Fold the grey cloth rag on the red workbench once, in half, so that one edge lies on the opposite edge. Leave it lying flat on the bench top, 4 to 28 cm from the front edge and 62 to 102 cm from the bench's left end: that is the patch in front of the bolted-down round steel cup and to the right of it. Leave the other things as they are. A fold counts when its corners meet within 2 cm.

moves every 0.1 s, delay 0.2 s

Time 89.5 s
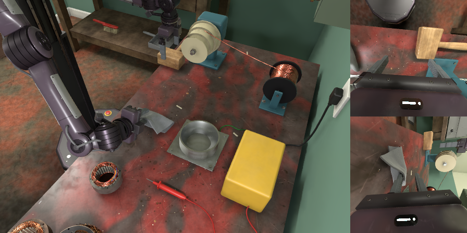C549 R471668402539548579521413544034e402591393 L492656482500600500545500589110e413602526

hold
hold
hold
R500499501
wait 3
R499501501
R500503503
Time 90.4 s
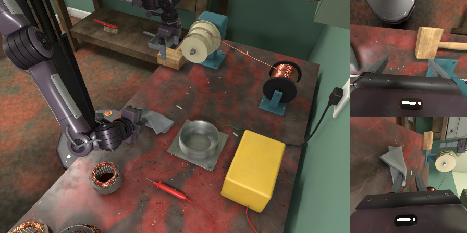C549 R471669402538548579521413544034e402591393 L492656482500600500545500589110e413602526

R501503505
R502503507
R502503507
R502502506
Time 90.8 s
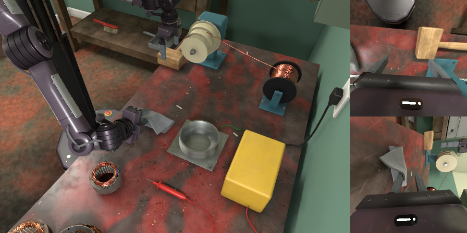C549 R472670403539548579521412544034e402591393 L492656482500600500545500589110e413602526

R500501504
R499500502
hold
hold
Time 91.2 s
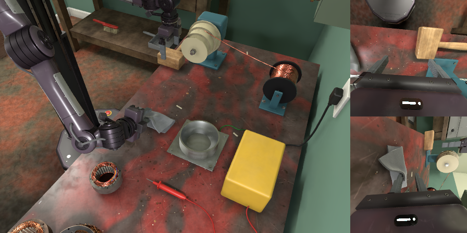C549 R473671405538548579521413544034e403591394 L492656482500600500545500589110e413602526

R499501501499500501500
R499503502497500502500
R498505504496500502500
R498506505495500502500
R498507504494500503500
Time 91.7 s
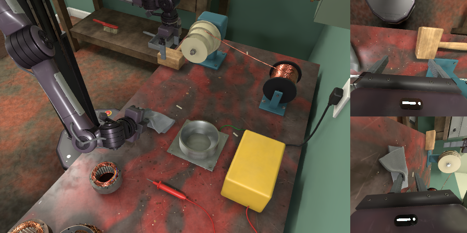C549 R473673405537551577523414546034e402592397 L492656482500600500545500589110e413602526

R498507505494500503500
R499507504495500502500
R499506504495500502500
R499504502496500502500
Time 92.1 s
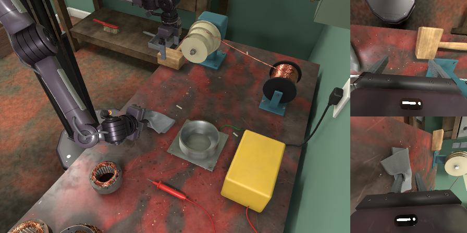C549 R472676407535559573526419553034e401595404 L492656482500600500545500589110e413602526

R498503502497500502500
hold
hold
hold
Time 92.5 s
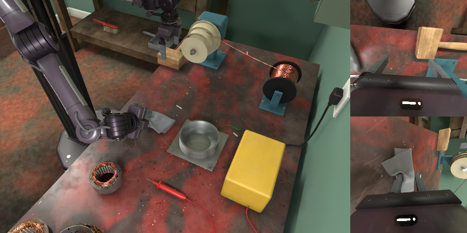C549 R472678408533564569528423557034e400596407 L493656482500600500545500589110e413602526

hold
hold
R499500500
hold
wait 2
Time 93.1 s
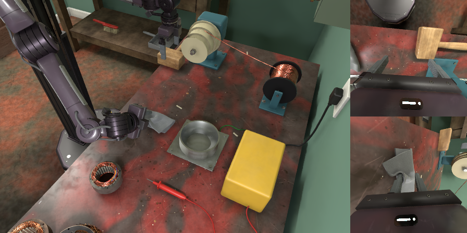C549 R472679407533564569528423557034e400596407 L492656482500600500545500589110e413602526

R498501499499500500500
R496502496498501500500
R495502494497501501500
R495502492497500501500
R494500489497500501500
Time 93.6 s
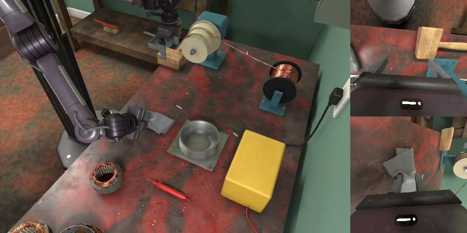C549 R471680406533566567529425559033e399596407 L492656482500600500545500589110e413602526

R493498487496500502500
R491496487494500503500
R491492488493499503500
R493490493493496501500
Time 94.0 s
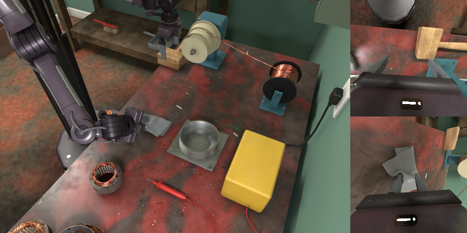C549 R468679400531571563532430564034e398597408 L493656482500600500545500589110e413602526

R495489497494493500500
R495490499495490499500e505498502
R496490499495489498500e508497503
R496491499494488498500e507498505
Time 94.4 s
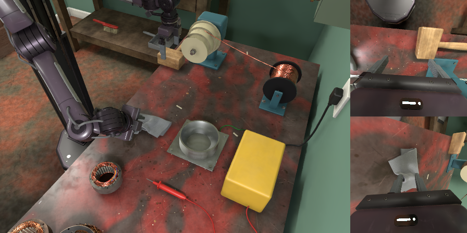C549 R466675398525577558525437573034e398597410 L492656482500600500545500589110e413602526

R496492500494487498500e507498507
R496494501493487498500e506498508
R496495502493486498500e504499508
R495496502492485498500e502500508
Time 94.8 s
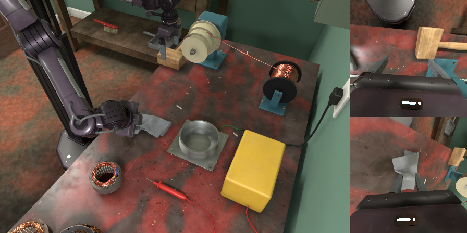C549 R464672397518581555510443581034e400597413 L493656482500600500545500589110e413602526

R496496502492485497500e500501507
R496497502492484497500e497501504
R496498502492484497500e495502502
R496498502492484497500e493503502
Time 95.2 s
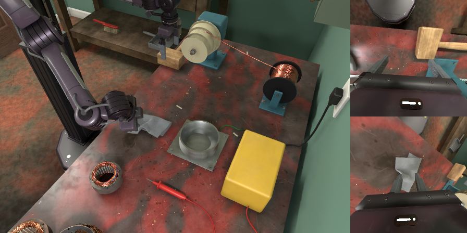C549 R463670398508588547485455588034e400597418 L493656482500600500545500589110e413602526

R497499503491484498500e491504504
R497500504491483498500e489504504
R497500503492483497500e487504503
R498500502492484497500e486504499
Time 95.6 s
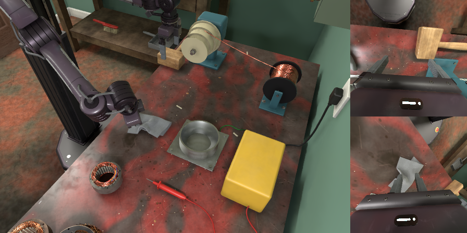C549 R462670399501593536461467586034e396599420 L492656482500600500545500589110e413602526

R498501502491484497500
R498501503492484497500
R498501503492485497500
R498502503492486497500
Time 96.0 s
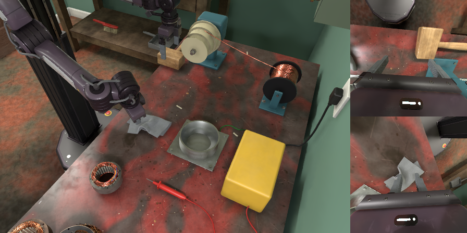C549 R461671400497597523439480577034e389600418 L492656482500600500545500589110e413602526

R498501503493486497500
R498501503493486498500
R499502502494487498500
R499502502494488498500
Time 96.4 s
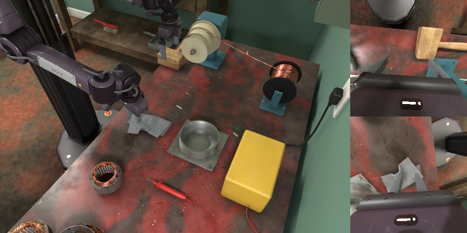C549 R461672402497599511423491563034e384601411 L492656482500600500545500589110e413602526

R500501502494489498500
R499501502495490498500
R499500501496492498500
R499500500498496499500
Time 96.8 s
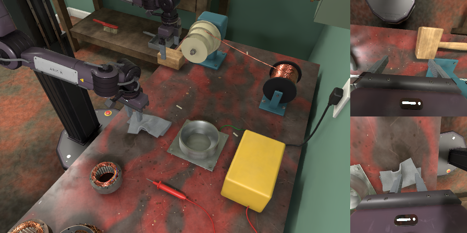C549 R461673402499600502413498549034e380601405 L493656482500600500545500589110e413602526

hold
hold
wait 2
R499499501500503500504
R499499500500506500500
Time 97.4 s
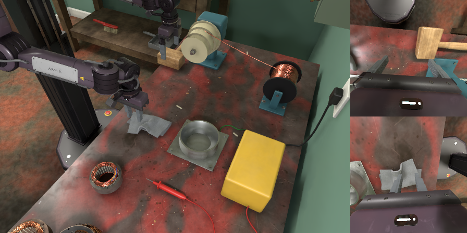C549 R461673402500600500411500546034e380600403 L493656482500600500545500589110e414602526

R498499500501508500500
R497500500501510500500
R497500500501512500500
R497500500501513500500
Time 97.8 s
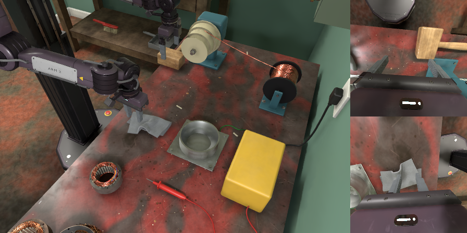C549 R460673402500600501416499555038e379601405 L493656482500600500545500589110e413602526

R497500499501514501500
R496501499501515501500
R496501499502516500500
R497502499502517500500
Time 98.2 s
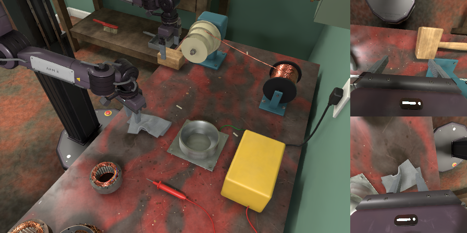C549 R459673402499600503429497571038e378602409 L492656482500600500545500589110e414602526

R497502500501517501500
R497502500501517501500
R497503500501517501500
R496503499501517501500
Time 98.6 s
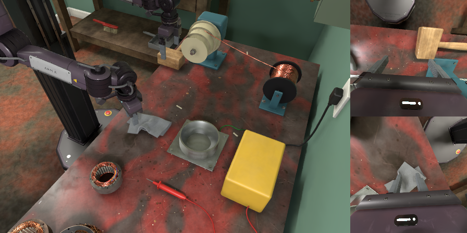C549 R458674401499600505450495587038e376602412 L492656482500600500545500589110e414602526

R497504499502517500500
R498504500502516500500
R497504500501515500500
R498504500501515500500
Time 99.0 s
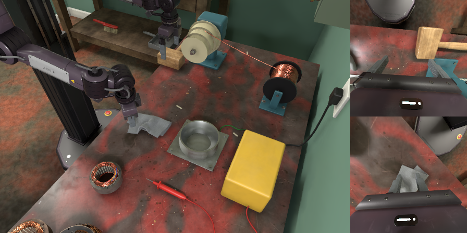C549 R457676401500600508472492596038e375602414 L493656482500600500545500589110e414602526

R498505500501515501500
R498505500501513501500
R499504500501512500500
R499503500501511500500
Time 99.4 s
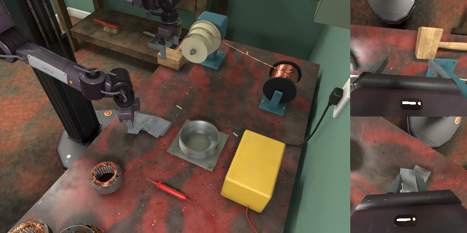C549 R456679401501600510498490599038e374603417 L492656482500600500545500589110e414602526

R498503501501509500500
R498503501500507500500
R499502500500504500500
hold
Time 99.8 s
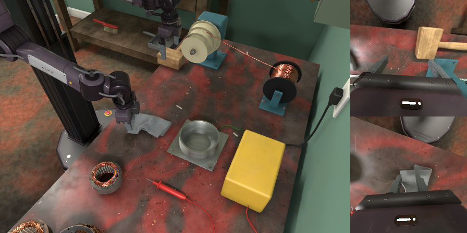C549 R456680401502599511513489598038e373603418 L493656482500600500545500589110e414602526

R500499500
hold
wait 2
R499500500
R499503499
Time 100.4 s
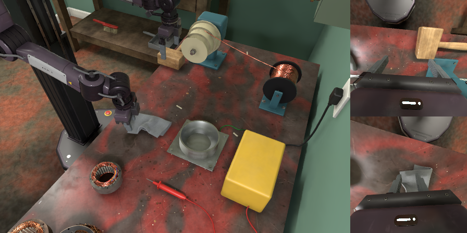C549 R456681401502599511515489598038e373603418 L493656482500600500545500589110e414602526

R499505498
R499504499
R499504500
R499503501
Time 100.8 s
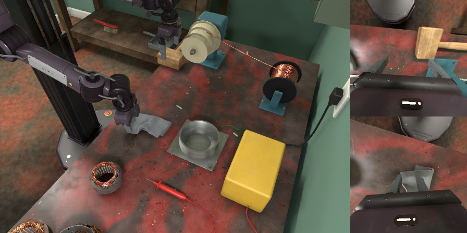C549 R456682400502599511515489598038e374603417 L493656482500600500545500589110e414602526

R499502501
R499501500
R499501500
R500502500
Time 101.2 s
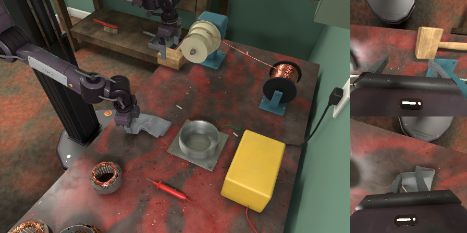C549 R456684400502599511515489598038e374603417 L492656482500600500545500589110e414602526

R500502501
R500502501
R499502500
R499501500
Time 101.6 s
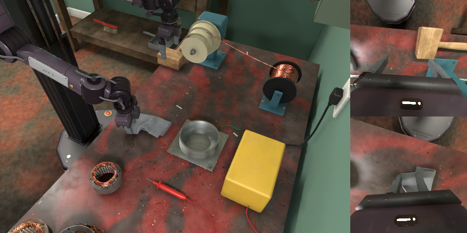C549 R456685400502599511515489598038e374603416 L492656482500600500545500589110e414602526

R499502500
R499503500
R499499500
hold
hold
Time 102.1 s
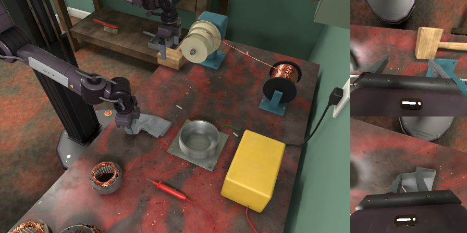C549 R456685400502599511515489598038e374602416 L492656482500600500545500589110e414602526

hold
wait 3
R499501501
R499502501
hold
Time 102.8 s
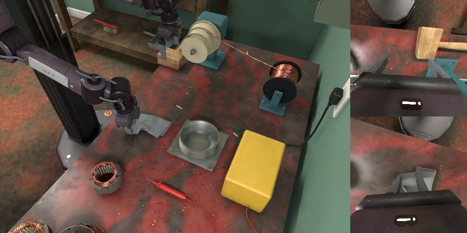C549 R456685400502599511515489598038e374603416 L493656482500600500545500589110e414602526

R499502501500500501500
hold
hold
hold
R499502501500500500490
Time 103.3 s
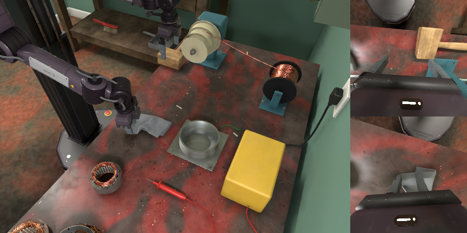C549 R456685400501599511516489598038e374602416 L492656482500600500545500589110e414602526

R499501502
R499501503
R500502504
hold
R499501502
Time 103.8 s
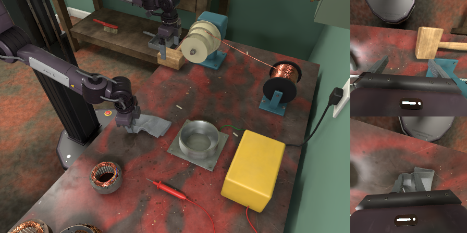C549 R456685401501599511516489598028e374603416 L493656482500600500545500589110e414602526

hold
hold
R499501502501500500492
hold
R499502503
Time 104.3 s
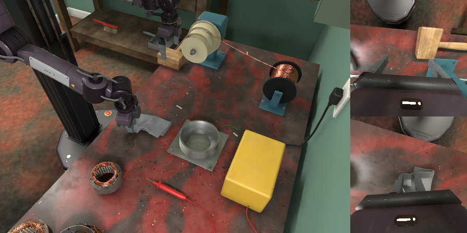C549 R456685401501599511516489598028e374603416 L492656482500600500545500589110e414602526

R500502504
R499501504
R499501503
hold
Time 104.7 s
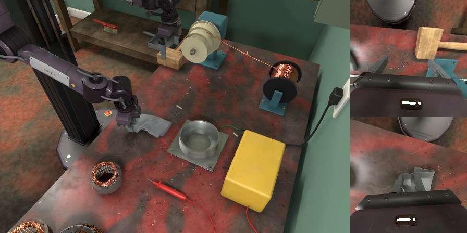C549 R457685402501599511516489598028e374603416 L492656482500600500545500589110e414602526

hold
hold
hold
R499501501500500500490
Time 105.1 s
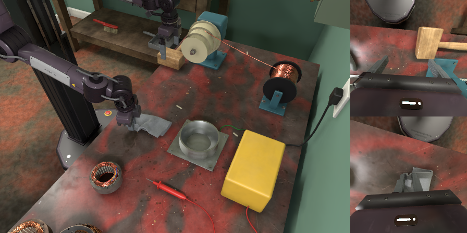C549 R457685402501599511515489598020e374603417 L492656482500600500545500589110e414602526

R499502503
R499502503
R499501503
R499501503
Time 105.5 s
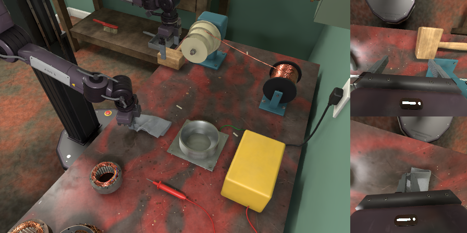C549 R457685403502599511515489598010e374603417 L492656482500600500545500589110e414602526

R499502503
R499502502500500500503
hold
hold
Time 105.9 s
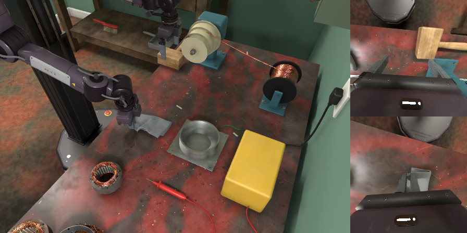C549 R457685403502599511515489598010e374603417 L492656482500600500545500589110e414602526

hold
R499501502500500500503
R499501502500500500497
hold
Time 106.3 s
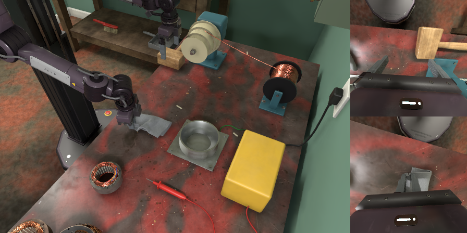C549 R457685403502599511515489598013e374603417 L492656482500600500545500589110e414602526

hold
R499502501500500500490
R499502502
R499501503
R499501503
hold
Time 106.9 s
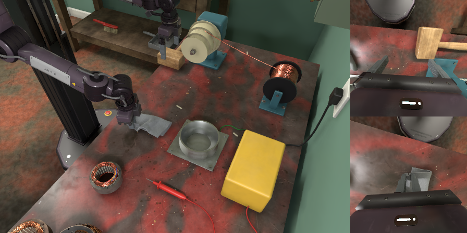C549 R457685404502599511515489598013e374603417 L492656482500600500545500589110e414602526

R499502502500500500495
hold
hold
hold
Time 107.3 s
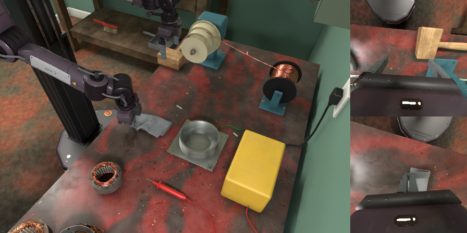C549 R457685404502599511515489598005e374603417 L492656482500600500545500589110e414602526

R499501501500500500490
hold
R498502501
hold
hold
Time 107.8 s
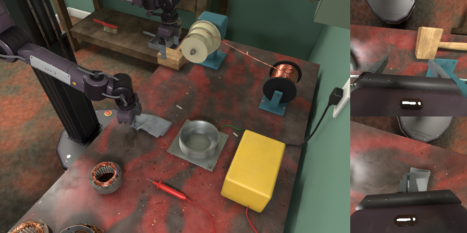C549 R457685404502599511515489598004e374603417 L493656482500600500545500589110e414602526

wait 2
R499499500
R498497501501501501500
R498495503501503501500
R499492505501505501500
